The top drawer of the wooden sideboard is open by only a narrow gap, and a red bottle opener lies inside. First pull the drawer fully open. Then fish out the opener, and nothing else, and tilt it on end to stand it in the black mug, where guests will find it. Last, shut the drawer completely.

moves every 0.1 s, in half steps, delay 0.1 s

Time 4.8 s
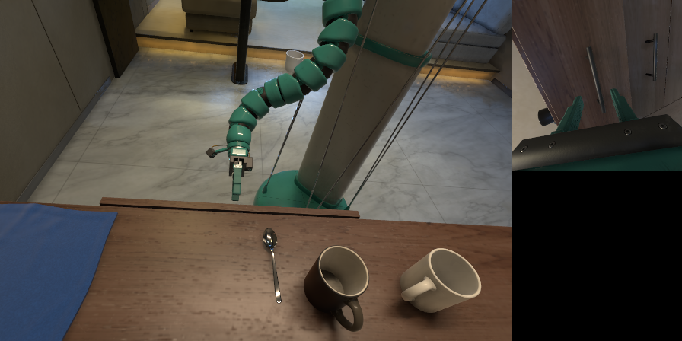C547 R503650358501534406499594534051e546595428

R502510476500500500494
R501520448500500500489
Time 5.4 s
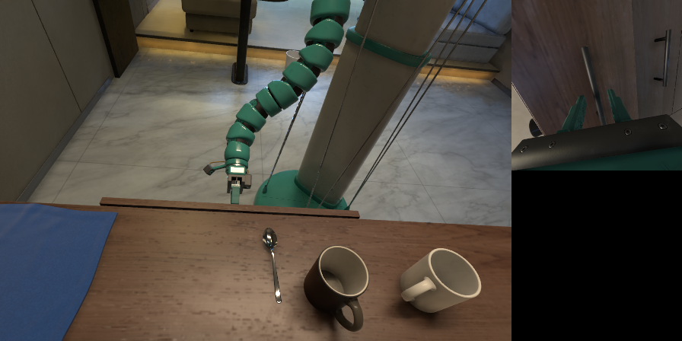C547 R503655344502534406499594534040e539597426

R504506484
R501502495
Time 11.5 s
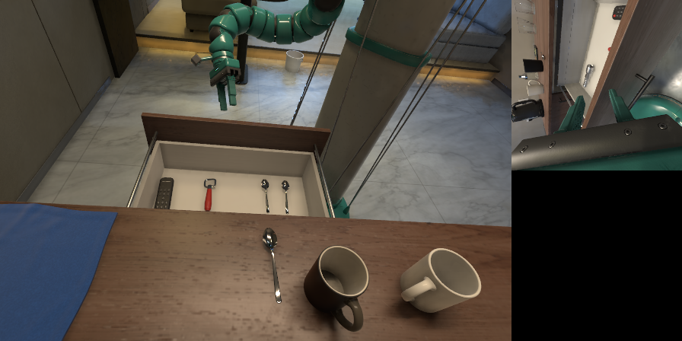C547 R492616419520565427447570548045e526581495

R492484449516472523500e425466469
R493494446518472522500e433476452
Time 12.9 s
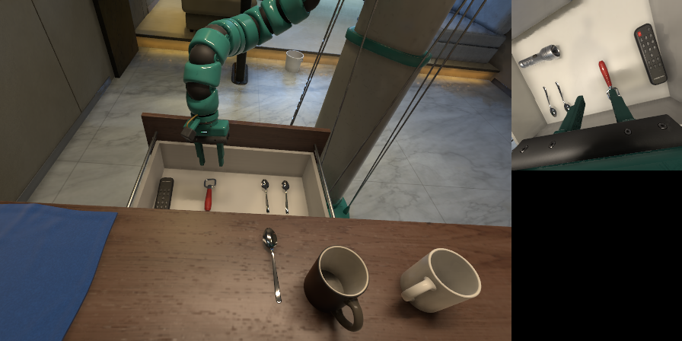C547 R484641378513598484402515509045e495574440

R490566461519478519500
R493548469512482516500
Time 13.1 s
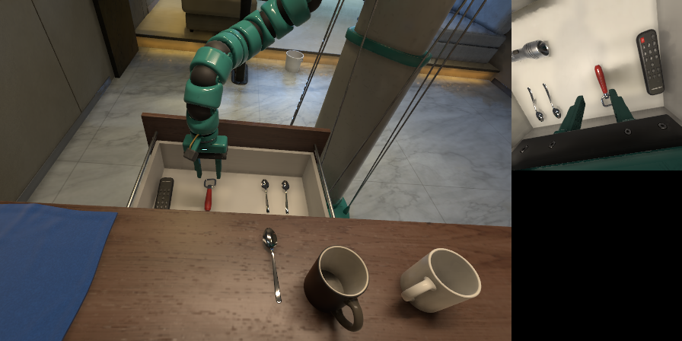C547 R483650374507599493400508501045e497575429

R495528484507488512500
hold
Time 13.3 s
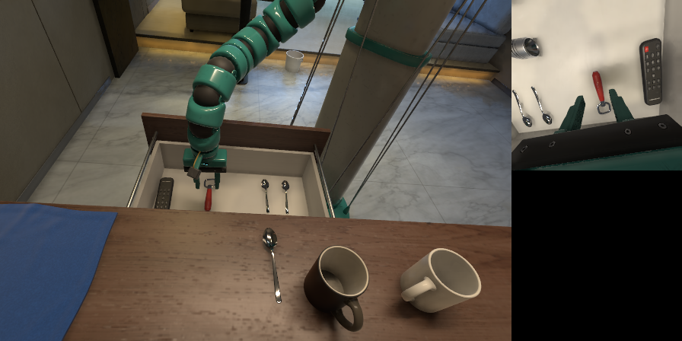C547 R482655370503600498400503494045e501576420

R498502501
hold
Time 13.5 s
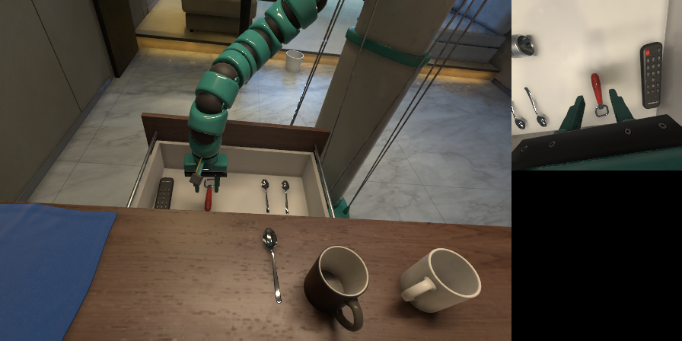C547 R482657369501600500400501492045e502576418

hold
R502518499500502500500
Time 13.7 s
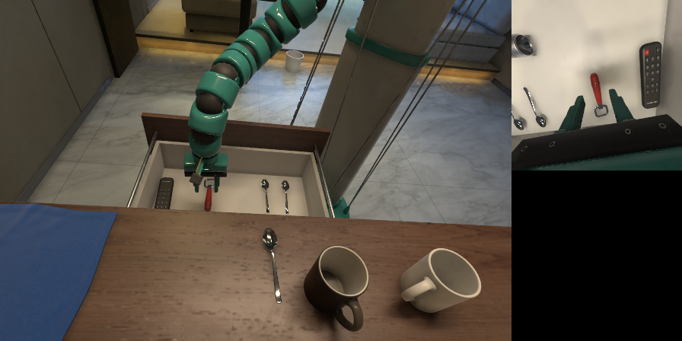C547 R482657369500600500400500492045e502576418

R502538499500504500503
R503558498501504502500
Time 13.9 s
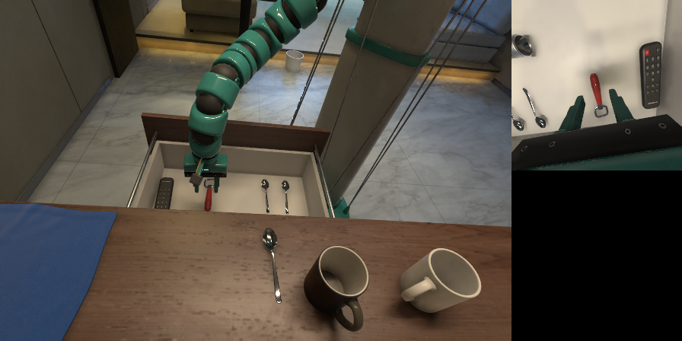C547 R482659369500600500400500493045e503577418

R505566497501504502497
R504562500501504502500
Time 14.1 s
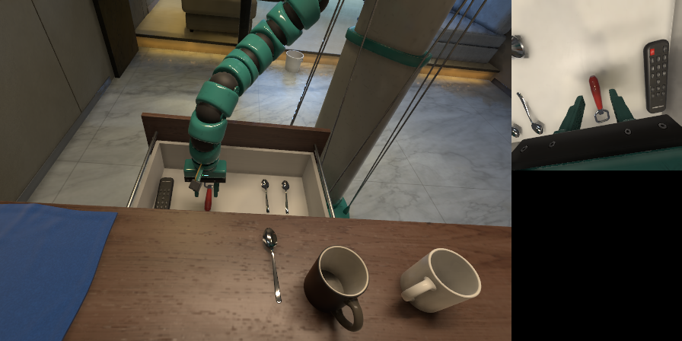C547 R482665369500600500400500494048e505579415

R504548502
R503534501498502501500
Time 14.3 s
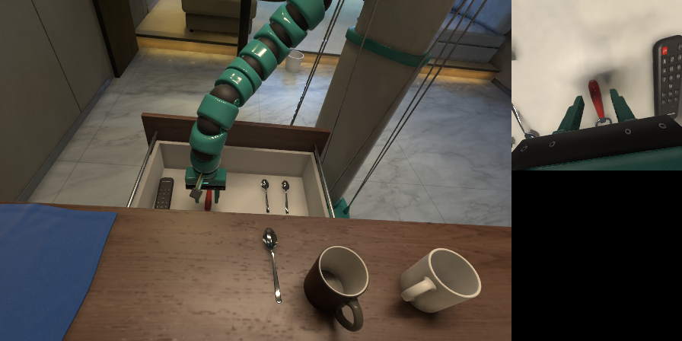C547 R482672369500600501400500496043e507580410

R501526502
R503512501
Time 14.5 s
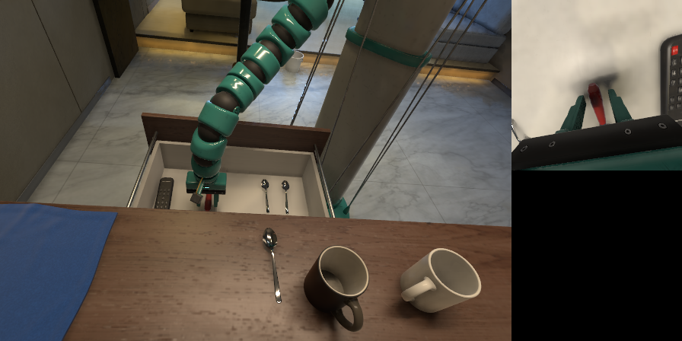C547 R482676369500600500400500496042e508581407

hold
hold
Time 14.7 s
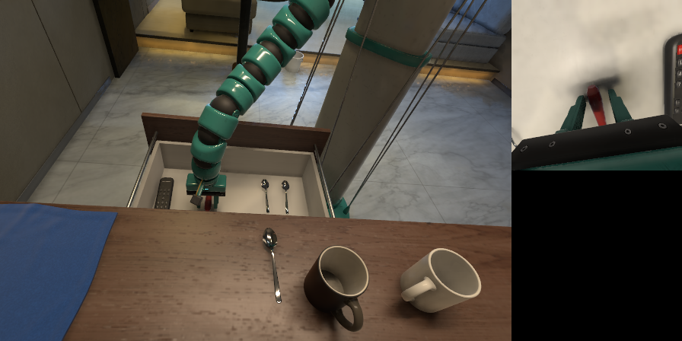C547 R482678369500600500400500497042e509581406

R502498499500500500460
R502498499500500500460
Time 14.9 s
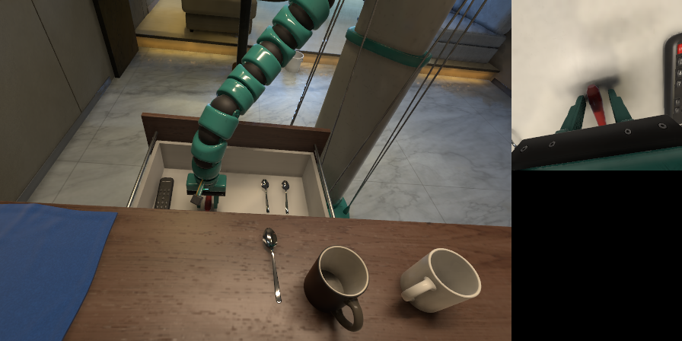C547 R482678369500600500400500497042e509581406

R502498499501500502460
hold
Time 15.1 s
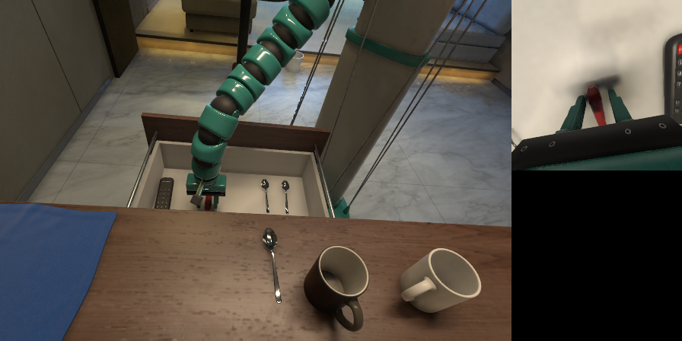C547 R482678369500600500400500497042e509581406

R503498501500500500472
hold
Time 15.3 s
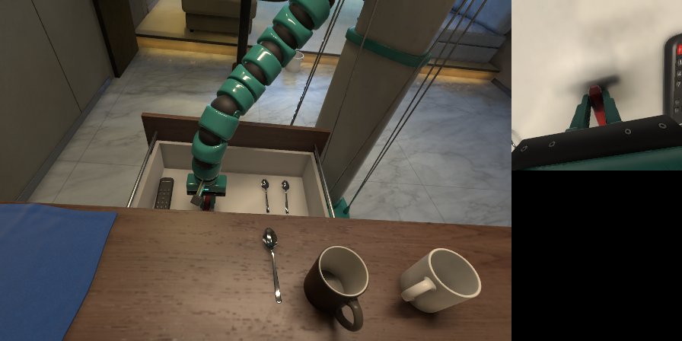C547 R482678369500600500400500497022e509581406

R502496499
R502478499
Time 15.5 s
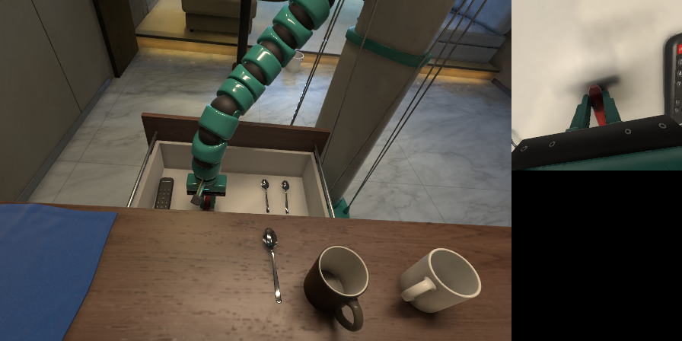C547 R482678369500600500400500497022e509581406

R502456499
R501438502
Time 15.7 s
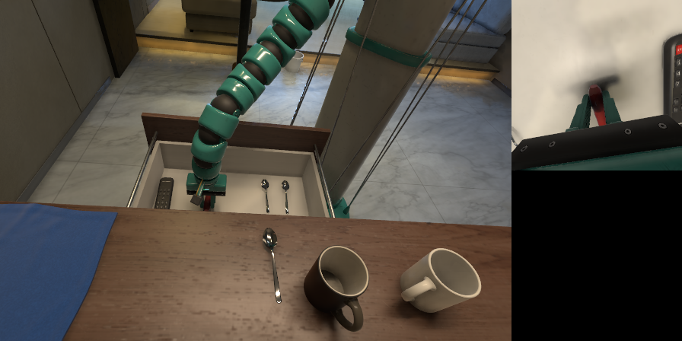C547 R482676369500600500400500497022e509581408

R501430502
R504440500e478476525
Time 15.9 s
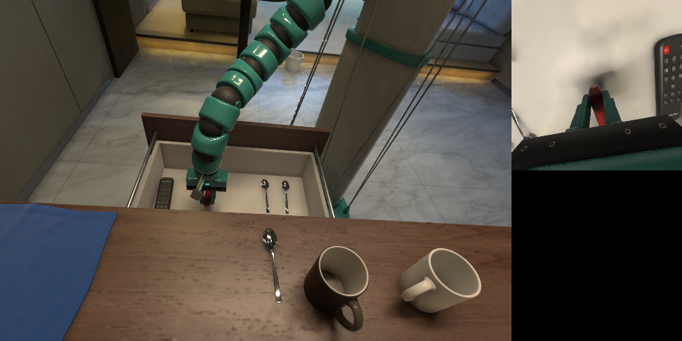C547 R482670369499600500400499497022e507581413

R502458503e482478513
R502476499
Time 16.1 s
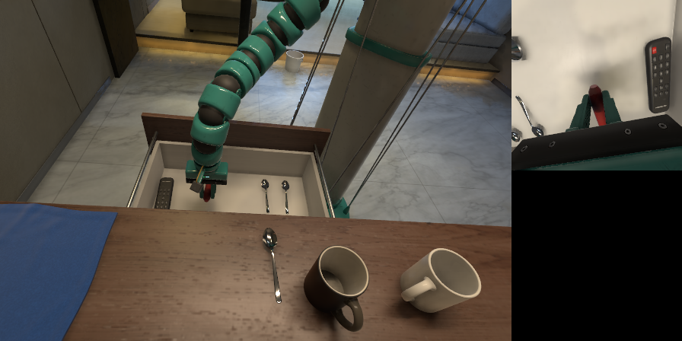C547 R483663369499600500400499496022e504578416

hold
hold
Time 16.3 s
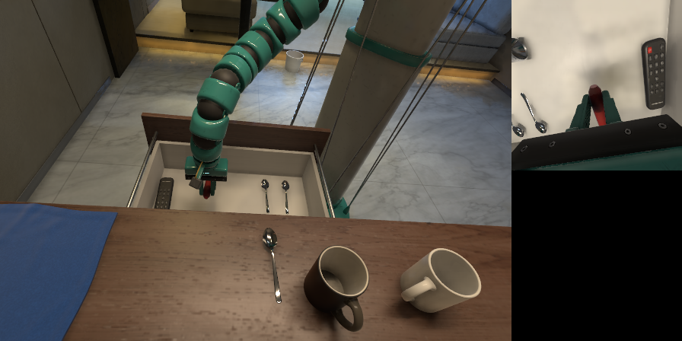C547 R482660369500600500400500497022e503577417

R503498501
hold
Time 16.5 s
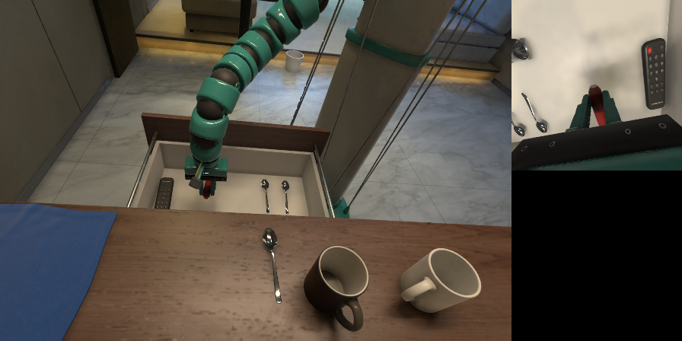C547 R482660369500600500400500497022e503577417

R507488493497498499500
R519468481490498499500
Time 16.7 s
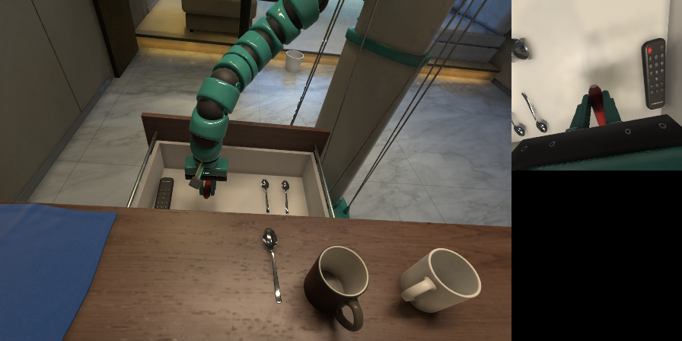C547 R483660369500600500400500497022e503577417

R531444467482498497500
R541428456476496496500
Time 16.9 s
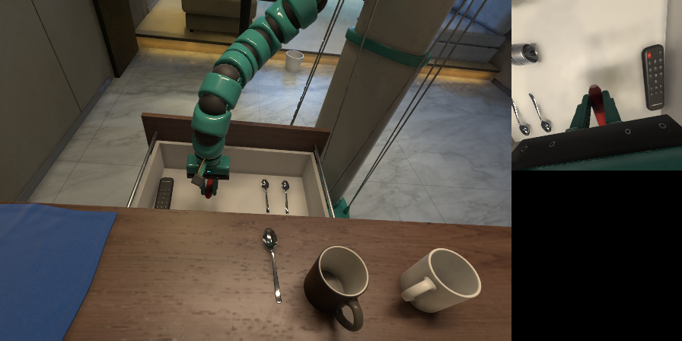C547 R485656366500600495400500496022e503576419

R547418446471494494500
R550414439469494495500
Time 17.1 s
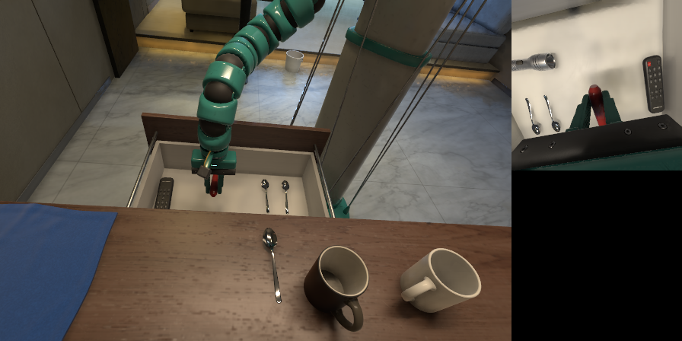C547 R489648361502599486400501494022e502575422

R550412437468496494500
R550412437468496494500
